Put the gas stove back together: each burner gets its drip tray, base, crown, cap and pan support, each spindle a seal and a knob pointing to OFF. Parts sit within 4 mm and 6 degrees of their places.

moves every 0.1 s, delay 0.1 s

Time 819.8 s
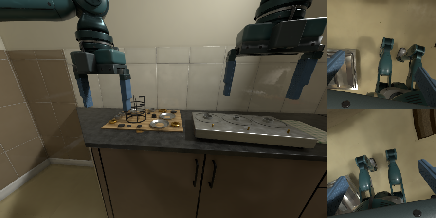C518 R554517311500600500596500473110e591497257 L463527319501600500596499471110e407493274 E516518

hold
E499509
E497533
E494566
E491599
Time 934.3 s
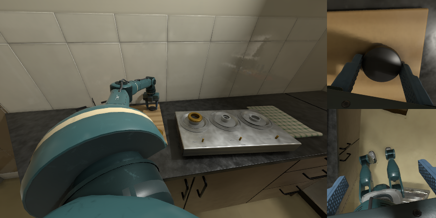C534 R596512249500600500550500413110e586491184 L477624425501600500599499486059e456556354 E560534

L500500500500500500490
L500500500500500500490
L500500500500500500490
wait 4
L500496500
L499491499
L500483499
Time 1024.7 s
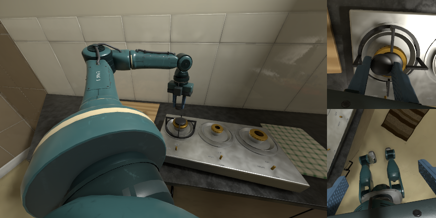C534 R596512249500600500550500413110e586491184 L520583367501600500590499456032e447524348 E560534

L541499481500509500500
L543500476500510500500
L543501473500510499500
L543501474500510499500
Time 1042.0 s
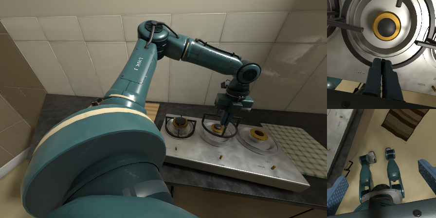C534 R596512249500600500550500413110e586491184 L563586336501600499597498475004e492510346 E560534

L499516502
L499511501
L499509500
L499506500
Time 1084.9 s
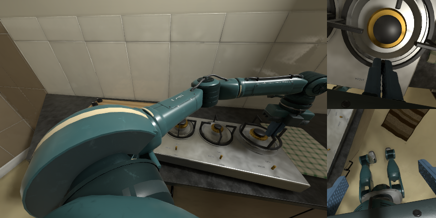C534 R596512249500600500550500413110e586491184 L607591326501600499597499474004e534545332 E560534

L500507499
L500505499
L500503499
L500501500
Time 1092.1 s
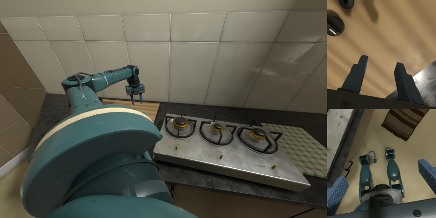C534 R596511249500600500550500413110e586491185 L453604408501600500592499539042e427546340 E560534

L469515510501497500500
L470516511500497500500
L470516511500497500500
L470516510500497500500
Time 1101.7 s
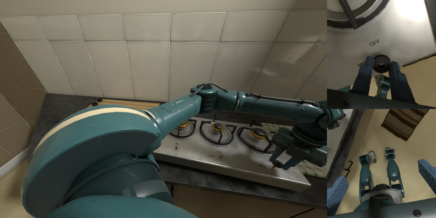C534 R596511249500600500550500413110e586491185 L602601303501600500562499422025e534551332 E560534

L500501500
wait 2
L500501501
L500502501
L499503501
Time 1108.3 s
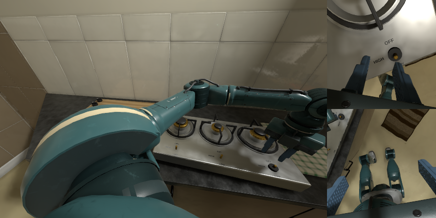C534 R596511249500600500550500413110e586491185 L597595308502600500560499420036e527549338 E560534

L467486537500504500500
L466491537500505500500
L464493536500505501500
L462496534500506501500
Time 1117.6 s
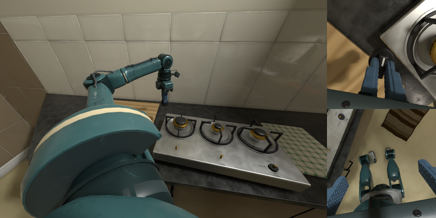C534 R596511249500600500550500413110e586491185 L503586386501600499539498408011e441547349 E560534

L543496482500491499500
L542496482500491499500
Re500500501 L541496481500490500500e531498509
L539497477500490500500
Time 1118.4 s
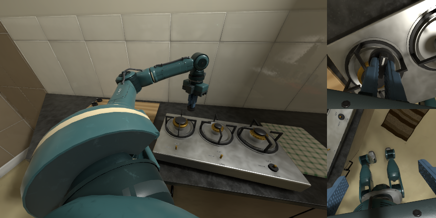C534 R596511249500600500550500413110e585491185 L536583369501600499562499422011e465547357 E560534

hold
L502500497500499500500
L514500486500496501500
L528499474500492501500
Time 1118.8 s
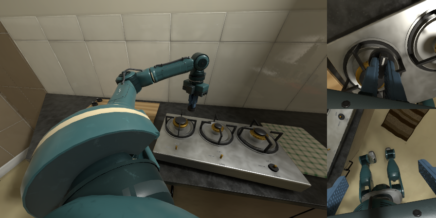C534 R596511249500600500550500413110e586491185 L536583369502600499563498422011e465547357 E560534

L537498470500490500500
L538498471500490499500
L538500472500490500500
L537501471500490500500e537497496
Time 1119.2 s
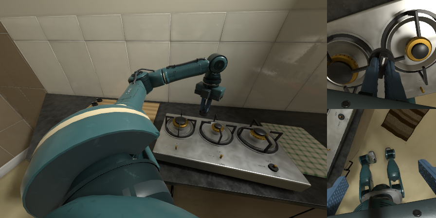C534 R596511249500600500550500413110e586491185 L551582357501600499573499431011e479547357 E560534

L536501470500490499500e536496495
L535500468500490499500e536497492
L534502467500491500500
L534503467500491500500
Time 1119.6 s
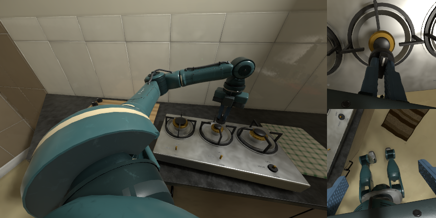C534 R596512250500600500550500413110e586492185 L565583345501600500581499442011e495547355 E560534

L533504466500491499500
L531505464500492499500
L529503465500492500500
L527501466500492500500e530496482
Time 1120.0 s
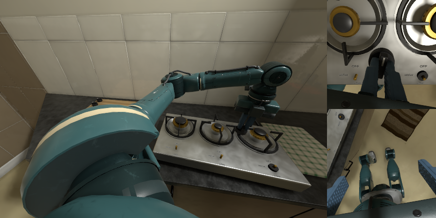C534 R596511249500600500550500413110e586491185 L581584328501600500589499455011e512547349 E560534

L523501466500492499500
L517502467500492499500
L512506472499493499500
L509509477499494500500
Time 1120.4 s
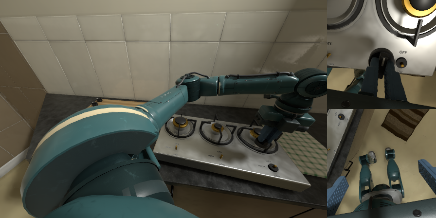C534 R596511249500600500550500413110e586491185 L591585313501600500594499466011e524546341 E560534

L512513482500496500500
L517515485500497500500
L518515488500498500500
L516514491500498500500
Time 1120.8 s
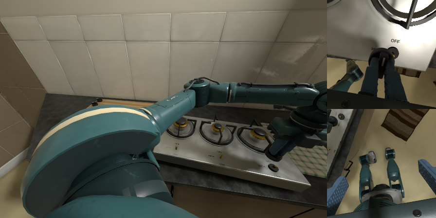C534 R596511249500600500550500413110e586491185 L597590305501600500596499473011e530548336 E560534

L510513495500499499500
L505510498
L501507500
L501505501
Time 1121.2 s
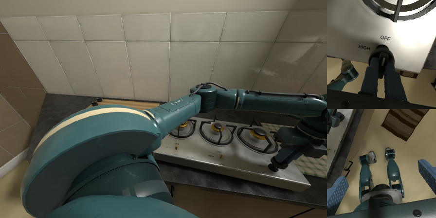C534 R596511249500600500550500413110e586491185 L602596302502600500597498475011e534551332 E560534

L501503501
L500502500
hold
hold
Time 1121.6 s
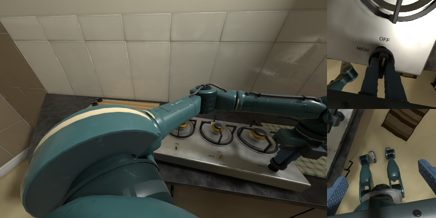C534 R596511249500600500550500413110e586491185 L602597302502600500597498475011e534552332 E560534

L500500500
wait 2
L500502500
L500504500
L500504500
L500504500
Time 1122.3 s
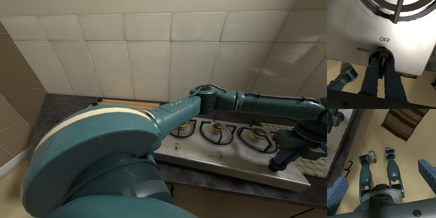C534 R596511249500600500550500413110e586491185 L602598302502600500597498475011e534552332 E560534

L500504500
L500504500
L500504500
L500504500
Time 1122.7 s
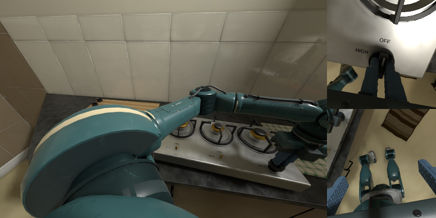C534 R596511249500600500550500413110e586491185 L602600302502600500597498475011e533553332 E560534

L500503500
L500503501
L500504500e501498500
L500504500
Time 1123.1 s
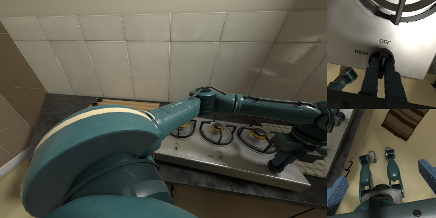C534 R596511249500600500550500413110e586491185 L602602302502600500597498475011e533554332 E560534

hold
L500500500
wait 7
L501500500
hold
hold
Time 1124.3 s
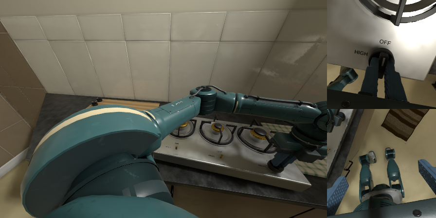C534 R596510249500600500550500413110e586491185 L602602302502600500597498475011e534553332 E560534

L500499500
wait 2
L500498499
hold
L500500500
hold
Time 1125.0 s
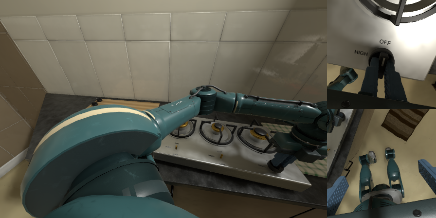C534 R596511249500600500550500413110e585491185 L602602302502600500597498475011e533553332 E560534

hold
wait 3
L500500499500500500529
hold
L500500500
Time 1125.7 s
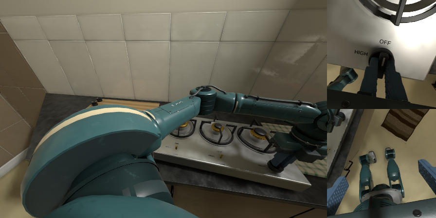C534 R596511249500600500550500413110e585491185 L602602302502600500597498475017e533553332 E560534

hold
hold
hold
L500499500
L500496500
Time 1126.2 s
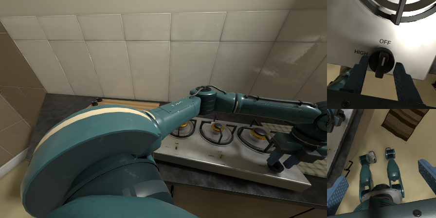C534 R596510249500600500550500413110e585491185 L602602302502600500597498475040e533553332 E560534

L499491500
L497483502
L494478506500499500500
L485480516
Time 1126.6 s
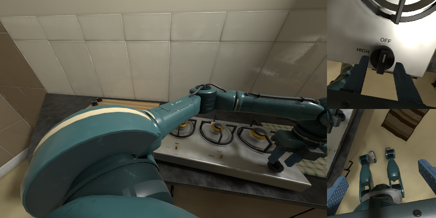C534 R596511249500600500550500413110e585491185 L601597303502600500597498475040e533551333 E560534

L476484526500498500500
L469485534500497500500
L466487537500497500500
L466489536500497501500e464494523
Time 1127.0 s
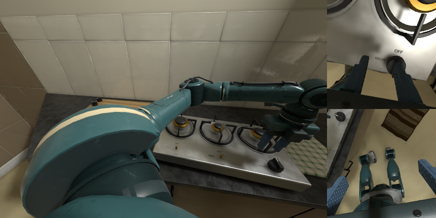C534 R596511249500600500550500413110e585491185 L592590313502600500597498478040e524549341 E560534

L467492536500497501500
L464496536500497501500
L460499536500497500500
L460500535500497500500
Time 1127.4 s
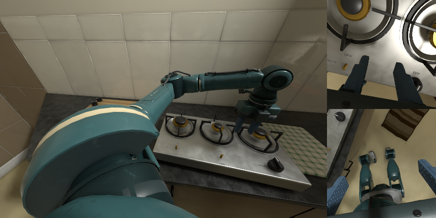C534 R596510249500600500550500413110e585491185 L579586327502600500598498481040e507547351 E560534

L461500534500497501500
L460500532500496501500
L459500531500496501500e455497506
L457499532500497500500
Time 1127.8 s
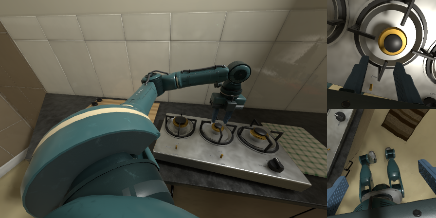C534 R596510249500600500550500413110e585491185 L561586342502600500599498486040e487549357 E560534

L457499532500497500500
L459501532500496501500
L461501533500496501500
L461500534500497500500
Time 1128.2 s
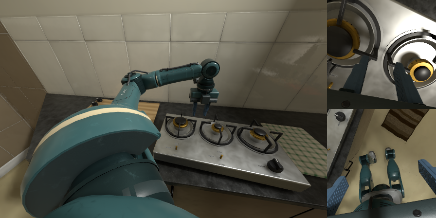C534 R596511250500600500550500413110e586491185 L541587357502600500600498492040e468549357 E560534

L461499533500497500500
L460500529500496501500
L457502524500496501500
L454505519500496500500
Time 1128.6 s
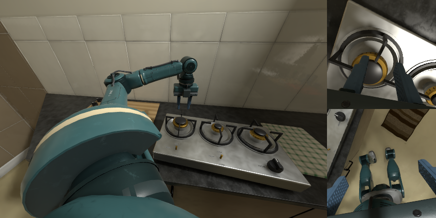C534 R596511249500600500550500413110e586491185 L523587371502600500600498498040e453548354 E560534

L451507516501496500500
L450509513501495500500e463500481
L454510511500495501500
L472507507
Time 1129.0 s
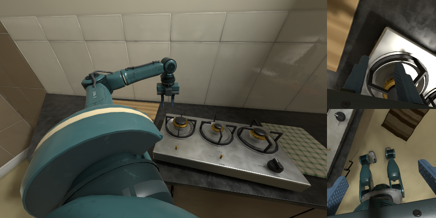C534 R596511249500600500550500413110e586491185 L502589379502600501600498504040e436546346 E560534

L490502502
L499500500500500500500
L501500500
L497501501
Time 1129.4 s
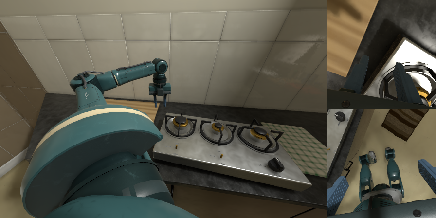C534 R596510249500600500550500413110e585491185 L495590380501600500600499506040e431545343 E560534

L480505506500498500500
L462509512500496500500
L454510514500496500500e478499482
L453510513500496500500e479500481
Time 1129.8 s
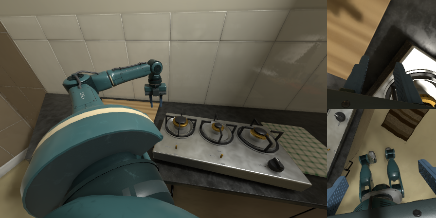C534 R596510249500600500550500413110e585491185 L486592383501600500600499509040e426544340 E560534

L452511510500495500500e479499479
L451511505500496501500e479499478
L450509498500496501500e478499474
L449509492500496500500e478496471
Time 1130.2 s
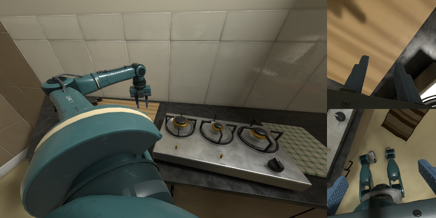C534 R596511249500600500550500413110e585491185 L466597387501600500599499516040e417545331 E560534

L449509489500497500500e479497469
L450508490501497500500e482498470
L451508490500497500500e485500473
L451509490500497500500e487501474
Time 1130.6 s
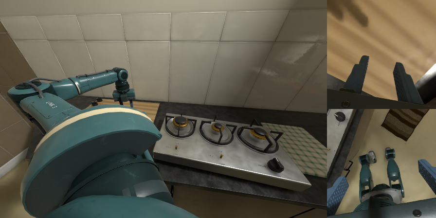C534 R596510249500600500550500413110e585491185 L443601383501600501598498521040e408543317 E560534

L451511490500497501500e489501476
L450512489500496501500e491503478
L452511489500497500500
L454511488500497500500
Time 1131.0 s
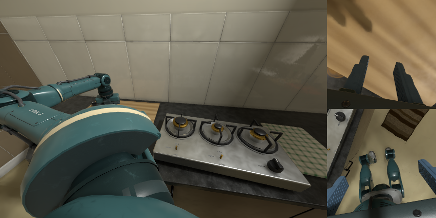C534 R596511250500600500550500413110e586491185 L422606379501600501597499526040e403545307 E560534

L459510486500497500500
L464510483500498501500
L467510483500498501500
L467510482500498500500
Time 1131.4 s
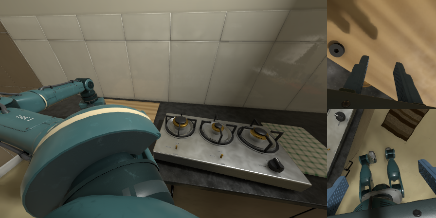C534 R596510249500600500550500413110e585491185 L404610372501600501596499529040e401545299 E560534

L470510482500498500500
L473510482
L479509486500499501500
L485509491
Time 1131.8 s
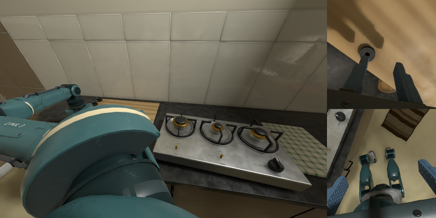C534 R596510249500600500550500413110e585491185 L390615365501600501595499532040e399547292 E560534

L493509496500499500500
L498509499
L499506501
L499503501
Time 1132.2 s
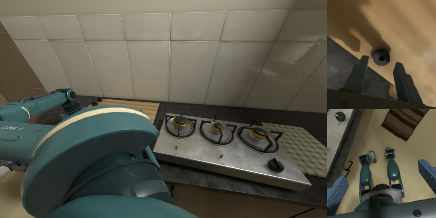C534 R596510249500600500550500413110e585491185 L386618362501600501594499533040e399549290 E560534

hold
hold
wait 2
L500501501
L500503501
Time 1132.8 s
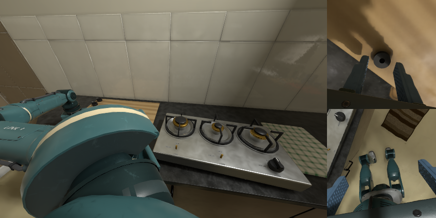C534 R596510249500600500550500413110e585491185 L386619362501600501594499533040e399549290 E560534

L500505502
L500506501
L500506501
L500505500
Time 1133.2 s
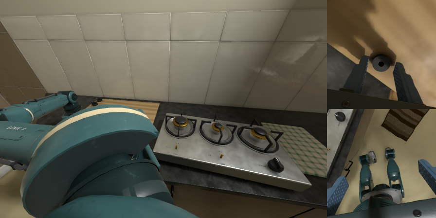C534 R596510249500600500550500413110e585491185 L386622363501600501594499533040e399550291 E560534

L500504500
L500503500
hold
L500501500
